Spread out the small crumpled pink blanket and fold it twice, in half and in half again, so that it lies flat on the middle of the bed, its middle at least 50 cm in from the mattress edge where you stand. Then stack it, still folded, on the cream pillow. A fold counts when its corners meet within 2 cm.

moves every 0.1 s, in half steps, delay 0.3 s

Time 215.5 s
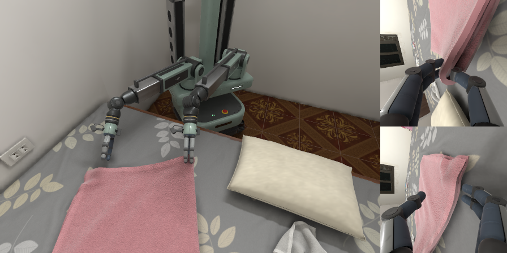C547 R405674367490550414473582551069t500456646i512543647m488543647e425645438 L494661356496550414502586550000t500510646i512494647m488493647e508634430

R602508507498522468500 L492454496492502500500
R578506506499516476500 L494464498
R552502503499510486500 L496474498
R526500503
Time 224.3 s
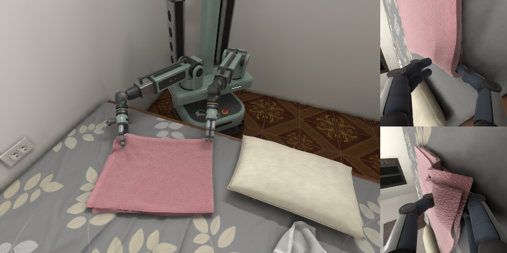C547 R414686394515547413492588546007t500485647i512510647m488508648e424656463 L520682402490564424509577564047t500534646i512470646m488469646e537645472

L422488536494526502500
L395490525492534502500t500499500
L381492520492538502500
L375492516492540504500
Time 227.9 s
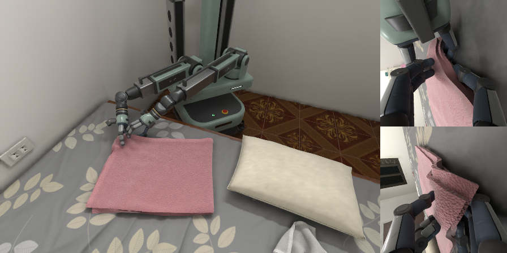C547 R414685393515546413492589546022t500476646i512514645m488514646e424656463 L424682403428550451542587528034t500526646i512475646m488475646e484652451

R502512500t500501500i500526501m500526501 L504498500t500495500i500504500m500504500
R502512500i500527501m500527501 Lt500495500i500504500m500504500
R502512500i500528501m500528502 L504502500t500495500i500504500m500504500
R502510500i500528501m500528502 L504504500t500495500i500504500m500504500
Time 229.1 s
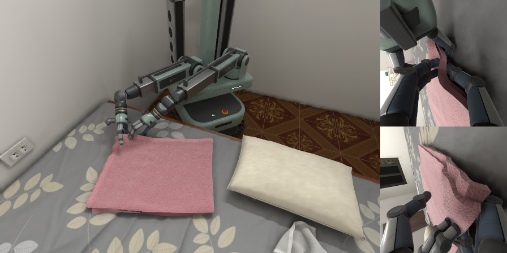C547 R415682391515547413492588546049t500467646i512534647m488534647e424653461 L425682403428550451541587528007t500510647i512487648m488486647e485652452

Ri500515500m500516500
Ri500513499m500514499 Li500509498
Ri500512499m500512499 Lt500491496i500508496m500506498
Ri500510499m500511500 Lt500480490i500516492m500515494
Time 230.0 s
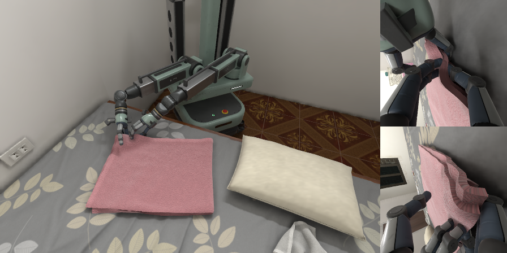C547 R415682391515547413492588546051t500467646i512535647m488535647e424653460 L425683403428550451542587528003t500510646i512492648m488488646e485652452

Ri500507500m500508500
Rm500507500
Ri500507500m500507500
Ri500507501m500507500
Ri500506501m500506500
L502496498498500504500
L504490496493500512500
Ri500506500m500506500 L506484494487498519500
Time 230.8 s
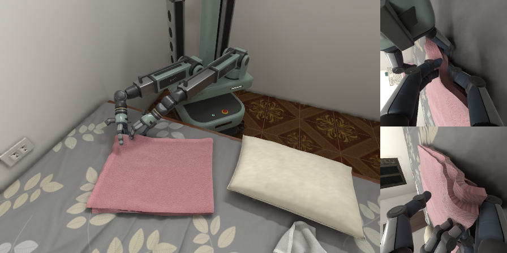C547 R415682391515547413492588547048t500467646i512533647m488533647e424653461 L425683403428550451542587528002t500510646i512492648m488489646e485652452

L508482490485498523500
Ri500505500 L509482486485498523500
Rm500506501 L511486479485498523500
L511492475487498519500
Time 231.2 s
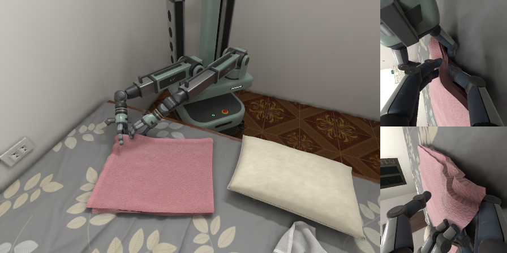C547 R415682391515548413492588547047t500467646i512532647m488532647e424653461 L425681402425542449535591524002t500510646i512492648m488489646e487654452

L511498473
L509498476i500526486
hold
hold
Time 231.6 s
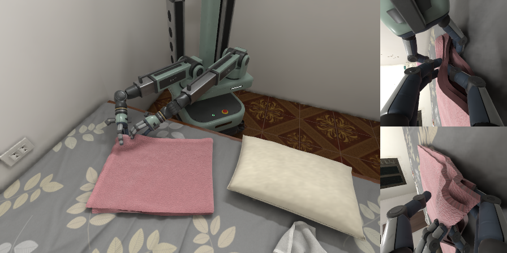C547 R415682391515548413492588547047t500467646i512531647m488531647e424653461 L427679398421528445523596516002t500509646i512491648m488488646e491660451

Ri500505500m500506500
L500500500
Rm500505500
Rt500494500i500512500m500512500
R502504498t500482500i500527499m500527499
R502500498t500481500i500533498m500533498
R502500498i500534497m500534497
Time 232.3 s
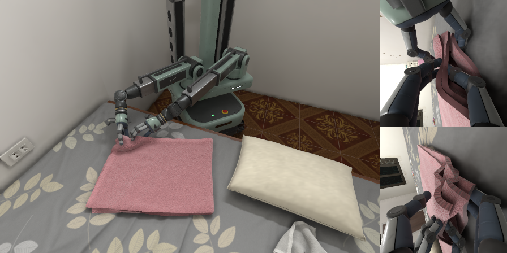C547 R415682391515548413492588547046t500467646i512531646m488531647e424653461 L428679397421528445523596516002t500509646i512491648m488488646e491660450

R502504500i500532496m500532495 L500498498
R502506500i500529494m500529494 L504492496496500504500
R500508500i500527494m500528494 L506486492494500508500
R500508500i500527494m500527494 L510482490492500510500
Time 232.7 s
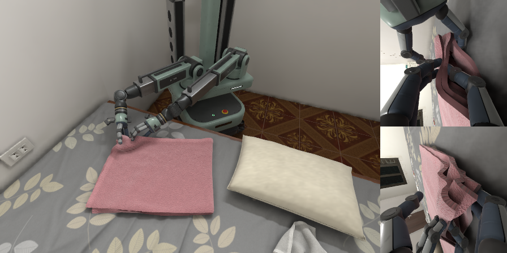C547 R415681390515547413492588546076t500450646i512543648m488543648e424652460 L428679397421528445523596516002t500509646i512491648m488488646e491660450

R500508500m500526494 L509480488492500510500
R500506500i500525494m500525494 L511478487493500512500
R500506500m500524494 L511478485493500512500m500521490
R500506500 L509478486493500512500
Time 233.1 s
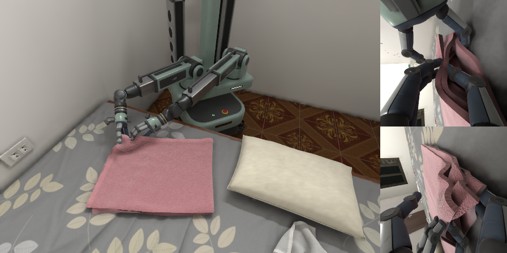C547 R415679390515546413492589546085t500448646i512550647m488550647e424651460 L428677396420523444519597513002t500509646i512491648m488488646e492661449

R500506500i500520496m500521495 L509480488491500512500
R500504500m500519495 L509480488491500512500
R502504500i500517497m500517496 L509480488490500510500
R502504500i500515497m500515497 L509478488492500510500
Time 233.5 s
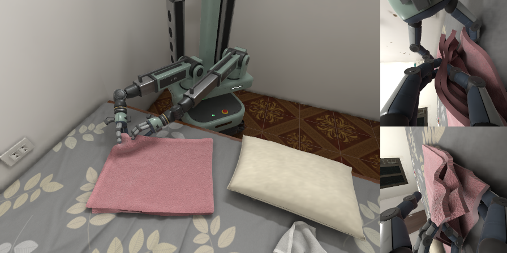C547 R415678389515546413492589545090t500448646i512555645m488555646e424651459 L430673393419516444513599509002t500509645i512491648m488488646e494662448

R502504500i500513497m500513498 L510478490492500510500
Ri500512498m500511499 L508484492494500508500
Ri500510498m500509499
R500506502i500508499m500507499
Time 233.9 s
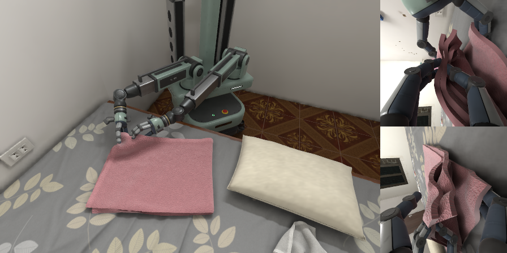C547 R415678389515546413492589546093t500448646i512558646m488558645e424650459 L431670392418508443506600504002t500509645i512491648m488488646e496663447

Ri500506499m500506499
Ri500505500m500504500
Ri500504500m500503500
Ri500503500m500502500
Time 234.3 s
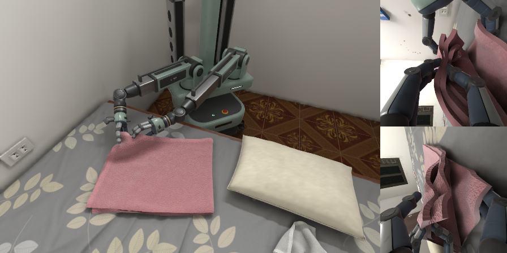C547 R415678389516547413492588546093t500448646i512558646m488558646e424650459 L432668390418503443503600502002t500509645i512491648m488488646e497664446

Ri500502500m500501500
Ri500501500m500501500
R502502498i500500499m500499500
Ri500499499m500499500
Ri500499500m500498500
Ri500498500m500498500
Rm500498501 L498500504502500498500
Ri500498500m500497500 L493508516508498490500
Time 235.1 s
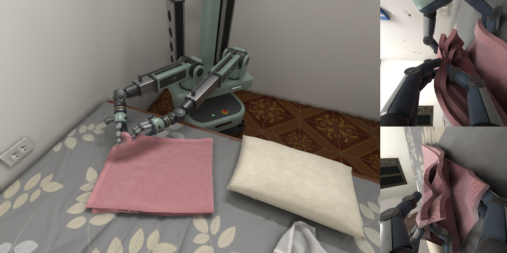C547 R415678389515547413492588546090t500448646i512555646m488555646e424650459 L432668390418503443503600502002t500509645i512491648m488488646e497664446

Ri500497500 L485518529513496481500
Rm500498500 L480530539519496475500
Ri500498501 L476538543521496473500
L476540541523494471500
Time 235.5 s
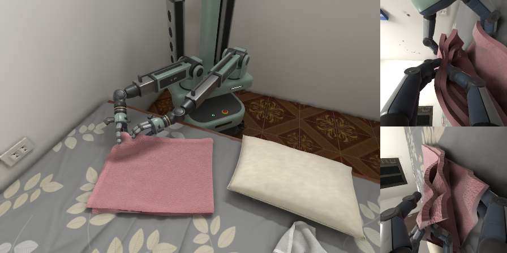C547 R415678389516547413492588546088t500448646i512553646m488553647e424650459 L431669392418508443506600504002t500509645i512491648m488488646e495662448

L478538535523494471500
L485530525519494475500
L493522514515496479500t500472484i500525487m500520491
L496512506t500482490i500515491m500513494
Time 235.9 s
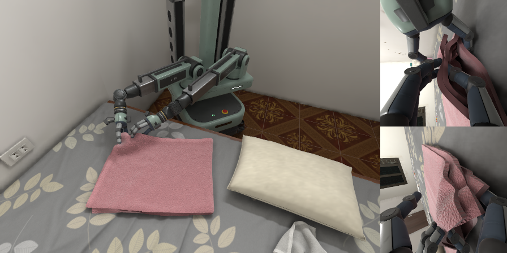C547 R415678389516547413492588546086t500448646i512551647m488551647e424650459 L428675398422525443520597515002t500509645i512491648m488488646e491659453

L500504500504498494500t500499497i500500497m500501499
L500500500t500508500i500492499m500495501
Lt500509500i500491499m500494501
Lt500508500i500491500m500494501
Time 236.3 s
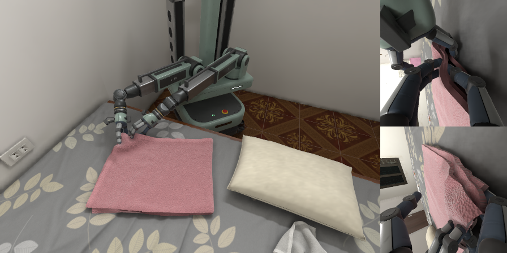C547 R415678389516547413492588546086t500448646i512551647m488551647e424650459 L425680402428540444532592525003t500510646i512491648m488489646e486655455

Lt500504500i500496500m500497500
Lt500501500i500499500m500499500
hold
L500494498t500497499i500502499m500503499
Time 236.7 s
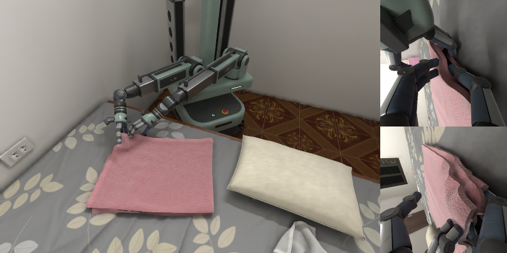C547 R415678389516547413492588546086t500448646i512551647m488551647e424650459 L425680402428541444532591525019t500519645i512482646m488483647e486655455

L500492498t500493497i500505498m500506498
L498490498t500491497i500507498m500507498
L496490500i500505499
L492492504t500497500
L490494508t500500501i500501500m500502500
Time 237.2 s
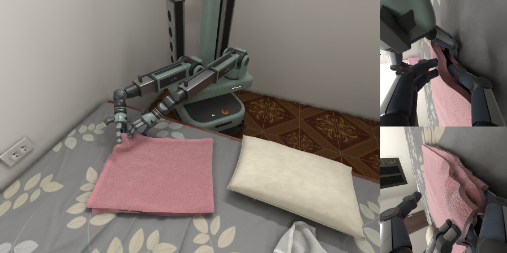C547 R415678389516547413492588546086t500448646i512551647m488551647e424650459 L425680401428541444532591525013t500516644i512485645m488486646e486654455

L488496511t500501501i500500501m500501500
L490496510t500501501i500499501
L494496508
Lt500501500
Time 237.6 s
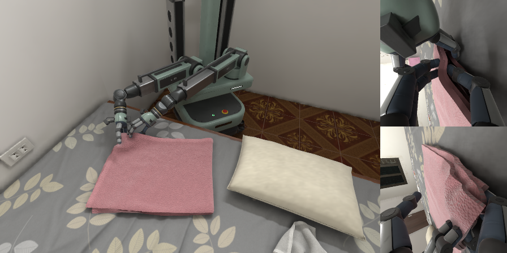C547 R415678389516547413492588546086t500448646i512551647m488551647e424650459 L424679402428541444532591525009t500513644i512487645m488487646e485654455

L500498502m500500501
Lt500501500
Li500499500
hold
hold
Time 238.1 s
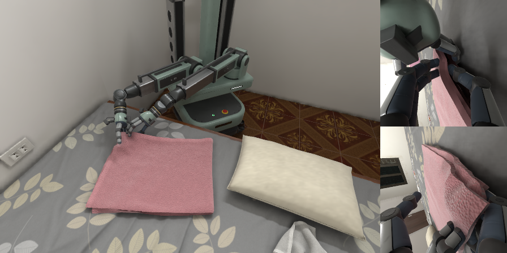C547 R415678389516547413492588546086t500448646i512551647m488551647e424650459 L423679403428541444532591525012t500516645i512486646m488487647e483653456

hold
L502500500t500498500i500502500m500501499
L502502502t500489496i500508497m500508497
L502504502t500480491i500515494m500515493
L502504502t500475486i500520491m500520490
L502504502t500477487
L504502502m500520491
L504502502
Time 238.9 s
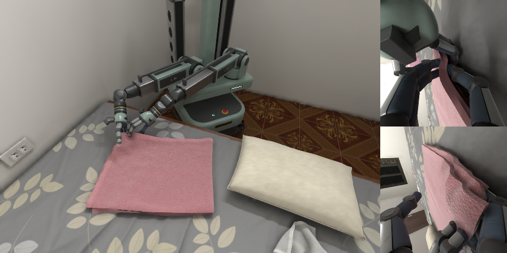C547 R415678389516547413492588546086t500448646i512551647m488551647e424650459 L423679404428541444532591525004t500511644i512490645m488489646e484654457

L504500500500500502500
Rm500499500 L506490498494502508500
L510478494489504517500
L517468485483506523500
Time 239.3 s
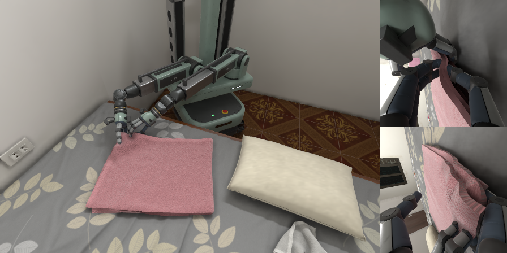C547 R415678389515547413492588546086t500448646i512551647m488552647e424650459 L423680404428541444532591525002t500510643i512492644m488489645e484655457

L523462477481506525500
L526462467481504525500
L526464461483502523500
L524468461485502521500
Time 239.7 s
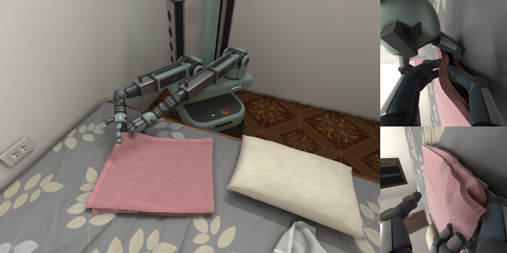C547 R415678389516547413492588546086t500448646i512551647m488551647e424650459 L425676402423530443524595518002t500509643i512492644m488489646e489658456

L522470463489502517500
L515480475492502510500
hold
hold
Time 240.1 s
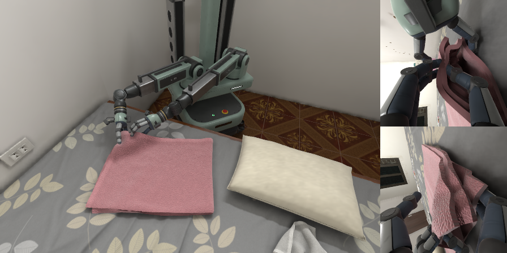C547 R415678389516547413492588546086t500448646i512551647m488551647e424650459 L428671397420516443513599509002t500509643i512491645m488489646e493660452

L502496500
hold
hold
hold
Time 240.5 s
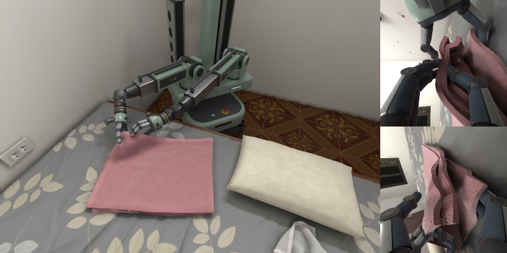C547 R415678389516547413492588546086t500448646i512551647m488551647e424650459 L430669394419511443509599506002t500509643i512491645m488489646e495661449

hold
L500496502
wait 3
R502494498 L512498499504500506500
R504490498 L526498499513498513500
L540498498521496521500
Rt500506500i500495500m500494500 L544496496525494527500
R500498500t500512500i500489500m500488500 L546492494530492531500
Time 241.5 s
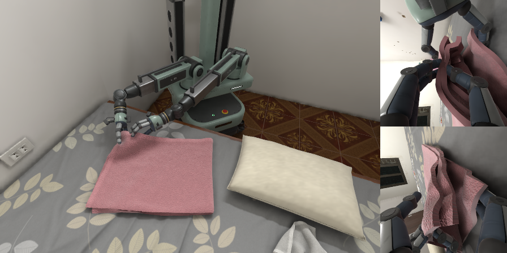C547 R415678389516547413492588546086t500448646i512551647m488551647e424650459 L430669394419510443508599507002t500509643i512491645m488489646e495661449

R500500502i500489500m500488500 L546488494530492533500
R500502502t500508500i500489500m500488500 L540484496532492533500
R500504504t500504500i500488500m500488500 L534484496532492533500i500516492
R500504504t500504500i500488500m500488500 L528484495532492531500
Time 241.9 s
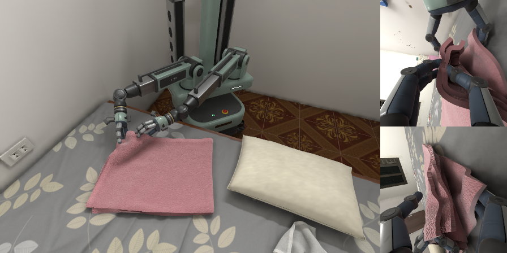C547 R416678388516547413492588546077t500453646i512547647m488546647e425650459 L437668393419507442494598521002t500509643i512491645m488489646e501662450

R500504504t500511500i500488500m500488500 L522482495532492533500
R500504504t500512500i500493500m500495500 L516482495530494533500
R500506504t500512500i500494500m500495500 L512486495528494531500
R500506504t500501499i500497499 L508490498521496521500
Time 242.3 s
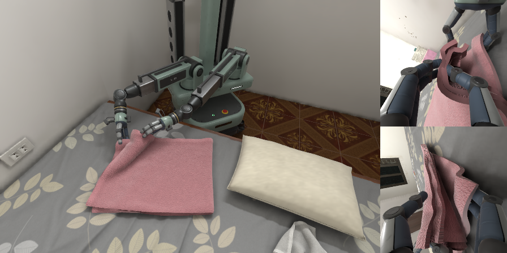C547 R415679389516547413492588546053t500462646i512532647m488531647e424651459 L444666392421503438472588540001t500509643i512492644m488489646e506662451

R500506504t500504499i500493499m500493499
R500504504i500498499m500499499 L502496500504498504500
R500504504t500507499i500496499m500497499
R502504504t500502500i500501500m500501500
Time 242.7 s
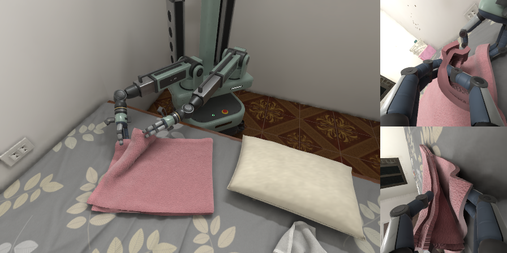C547 R415680390516547413492588546036t500472645i512525647m488525647e424652460 L446664391423500436458575551001t500509643i512492644m488489646e506662451

R502504504t500501500i500498500m500498500
R500504504t500498501i500502501m500501501
R500504504t500502500i500499500m500499500
R500506504t500500501i500501501m500501501
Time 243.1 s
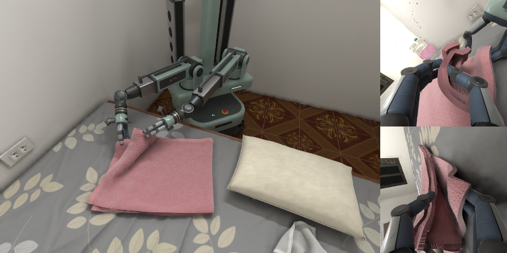C547 R415681390516547413492588546028t500477645i512522646m488522646e424653460 L446664391424500436457574551001t500509643i512492644m488489646e506662452

R500506504i500501500
R500506504
R500504504
R500504504
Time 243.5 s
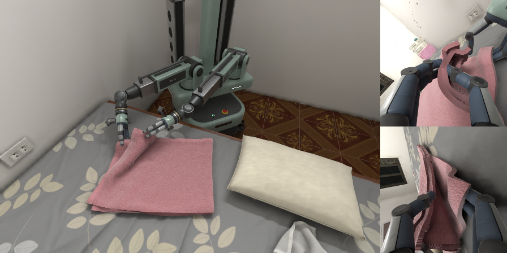C547 R415683391516547413492588546029t500477645i512522647m488523647e424654461 L446664391424500436457574551001t500509643i512492644m488489646e506662452

R500504504
hold
hold
Ri500503501m500503500
